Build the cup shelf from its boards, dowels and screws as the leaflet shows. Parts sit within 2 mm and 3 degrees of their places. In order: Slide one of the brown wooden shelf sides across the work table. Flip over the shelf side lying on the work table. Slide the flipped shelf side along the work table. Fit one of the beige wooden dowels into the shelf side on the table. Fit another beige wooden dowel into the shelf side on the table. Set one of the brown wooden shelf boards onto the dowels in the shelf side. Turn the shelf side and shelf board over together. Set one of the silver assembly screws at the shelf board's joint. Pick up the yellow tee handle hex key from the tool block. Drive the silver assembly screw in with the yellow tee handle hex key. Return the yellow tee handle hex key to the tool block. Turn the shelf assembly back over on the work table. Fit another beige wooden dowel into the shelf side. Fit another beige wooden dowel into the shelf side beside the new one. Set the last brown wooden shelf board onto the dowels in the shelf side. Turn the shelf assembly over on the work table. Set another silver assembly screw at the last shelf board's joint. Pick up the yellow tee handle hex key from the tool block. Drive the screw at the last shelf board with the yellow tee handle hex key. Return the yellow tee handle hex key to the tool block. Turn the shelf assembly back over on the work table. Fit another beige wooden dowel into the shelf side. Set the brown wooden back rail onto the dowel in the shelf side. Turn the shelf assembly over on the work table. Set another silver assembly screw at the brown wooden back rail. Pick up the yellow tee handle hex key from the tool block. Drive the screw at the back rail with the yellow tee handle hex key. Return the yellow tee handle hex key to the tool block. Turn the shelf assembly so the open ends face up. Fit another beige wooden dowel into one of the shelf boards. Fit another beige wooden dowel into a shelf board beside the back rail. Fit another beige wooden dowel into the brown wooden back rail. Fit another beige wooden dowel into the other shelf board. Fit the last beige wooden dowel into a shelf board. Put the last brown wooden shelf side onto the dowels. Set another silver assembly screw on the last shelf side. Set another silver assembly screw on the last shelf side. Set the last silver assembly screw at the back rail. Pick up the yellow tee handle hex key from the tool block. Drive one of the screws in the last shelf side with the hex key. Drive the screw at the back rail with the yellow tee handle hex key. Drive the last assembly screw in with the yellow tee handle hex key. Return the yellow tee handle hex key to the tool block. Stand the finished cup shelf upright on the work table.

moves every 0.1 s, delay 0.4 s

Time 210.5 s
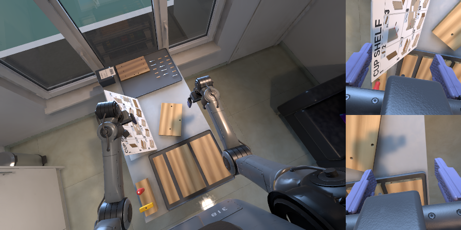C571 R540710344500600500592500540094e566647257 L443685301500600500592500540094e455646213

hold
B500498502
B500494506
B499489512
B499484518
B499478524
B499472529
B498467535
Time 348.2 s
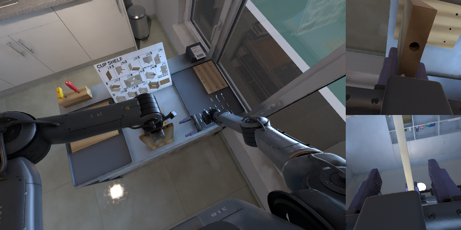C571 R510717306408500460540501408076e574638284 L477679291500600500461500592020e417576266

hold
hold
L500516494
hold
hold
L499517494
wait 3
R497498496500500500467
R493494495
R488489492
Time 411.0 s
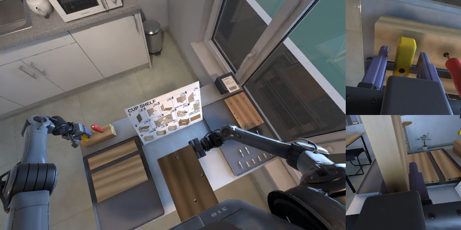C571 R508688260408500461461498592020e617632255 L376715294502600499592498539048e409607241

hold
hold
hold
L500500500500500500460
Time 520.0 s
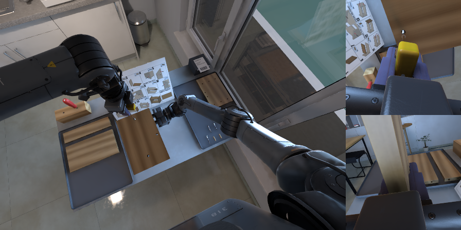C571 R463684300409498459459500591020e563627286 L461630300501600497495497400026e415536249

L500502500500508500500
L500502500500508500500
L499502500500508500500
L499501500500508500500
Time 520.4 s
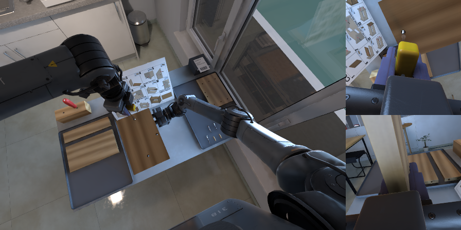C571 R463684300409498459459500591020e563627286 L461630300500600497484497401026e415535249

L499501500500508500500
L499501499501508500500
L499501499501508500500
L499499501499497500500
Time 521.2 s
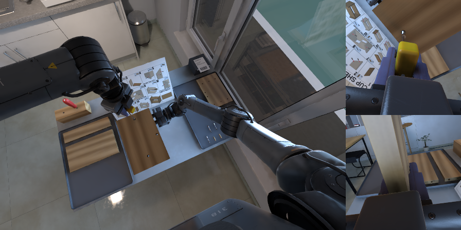C571 R463684300409498459459500591020e563626286 L461630300500600497462498407026e415534249

hold
L500501500
L500503500
L499504500
hold
L500503499
hold
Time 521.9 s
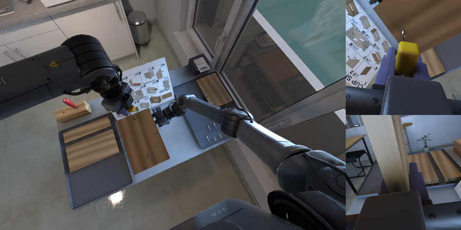C571 R463684300409498459459500591020e563626286 L461630300501600496467497406026e416535250

hold
hold
hold
L500502500
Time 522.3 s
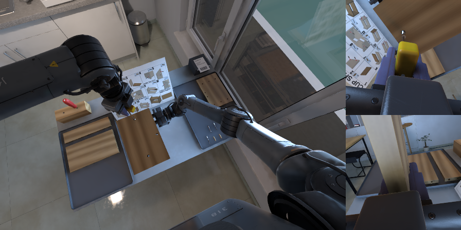C571 R463684300409498459459500591020e563626286 L461631300501600496467497406026e416535249

hold
L499504499
L499506499
L500508499
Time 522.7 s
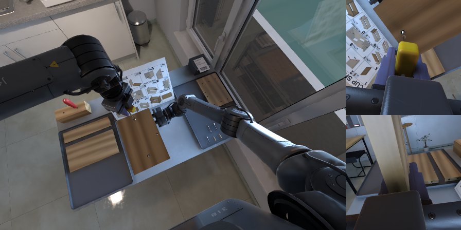C571 R463684300409498459459500591020e563626286 L461631300500600496467497406026e416535250

L500510499
L501510498500503501500
R499500500 L500511498500510500500
L500511498500516500500
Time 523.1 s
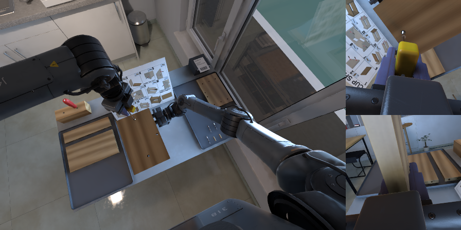C571 R463684300409498459459500591020e562626286 L461631300501600496467497406026e416535249

L500511497501518500500
L500511496501518500500
L499510497500518500500
L499510497500518500500
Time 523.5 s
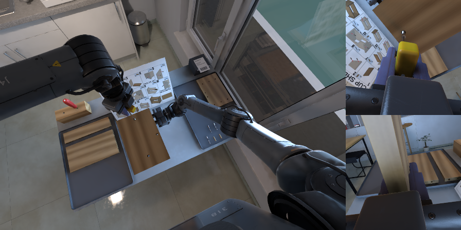C570 R463684300409498459459500591020e563626286 L461631300500600496460496408026e416535250

L499510497500519500500
L499511497500519500500
L499511497500519500500
L500511497500519501500
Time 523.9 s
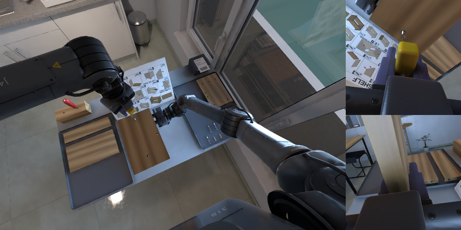C570 R463684300409498459459500591020e563627286 L461631300499600497438497422026e417533250

L500510498499518501500
L499510498499518500500
L499511496500519500500
L499511496500519500500
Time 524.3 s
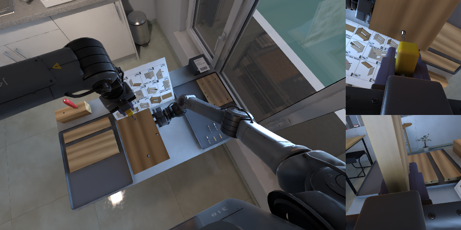C570 R463684300409498459459500591020e563627286 L461631300499600498419498441026e417532249

L499511496500519500500
L500510497500519501500
L500511497500518501500
L499511498499518500500
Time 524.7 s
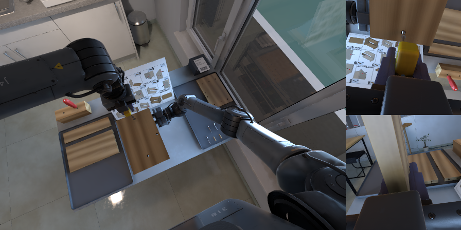C570 R463684300409498459459500591020e563627286 L461631300498600498406498465026e418530249

L499511497499519500500
L499510496500519500500
L499511496500519500500
L500511497500519501500
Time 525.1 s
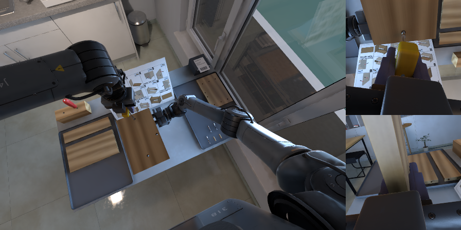C570 R463684300409498460460500591020e563627286 L461631300498600499400498491026e419529249

L500510497500519501500
L499511497499519500500
L500511497499518500500
L500511496500518500500
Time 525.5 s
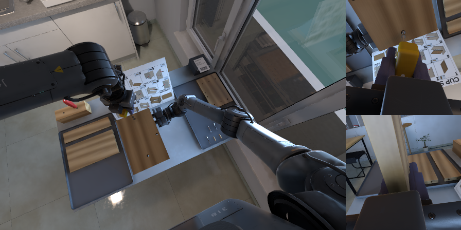C570 R463684300409498460460500591020e563627286 L461631300498600500402498518026e420527248

L500510496500519500500
L500510497499519500500
L500511497499519500500
L500511497500519500500
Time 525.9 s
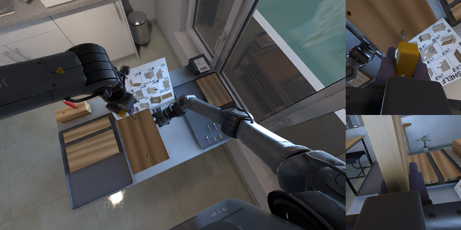C570 R463684300409498460460501592020e563627286 L462631300498600501410498544026e421525248

L500511496500519500500
L500511497499519500500
L500510497499519500500
L499511496500519499500
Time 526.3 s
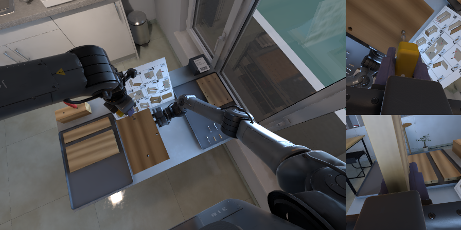C570 R463684300408498460460500592020e563627286 L462631300498600501425497566026e422524248

L500511496500519499500
L500510497499518500500
L500511496499519500500
L501511496499519500500
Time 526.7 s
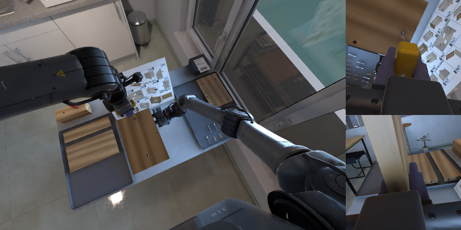C570 R463684300408498460460501592020e563627286 L462631299498600502446497584026e423522247

L501510496499519500500
L500511496499519499500
L500511497499519499500
L501511497499519500500
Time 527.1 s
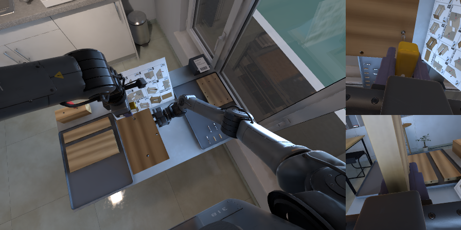C570 R463684300408498460460500592020e563627286 L462631299499600503470497595026e423520247

L501510496499519500500
L500510496499519499500
L500511496499519499500
L500511496499519499500
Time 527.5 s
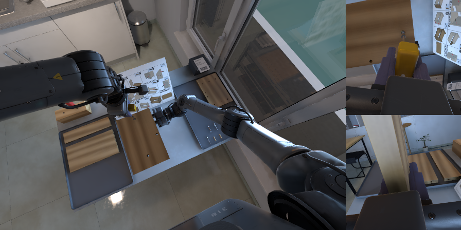C570 R463684300408498460460500592020e563627286 L461631299499600504497496600026e424519246

L501511496499519500500
L501510496499519500500
L500511496499519499500
L500511497498519499500
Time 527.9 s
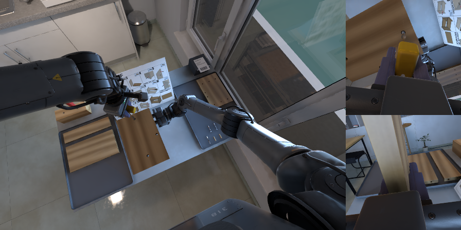C571 R463684300408498460460500592020e563627286 L461631299500600504524496597026e425517246

L501510497498519500500
L501507496499514500500
L499502496499505499500
L499499496499498499500
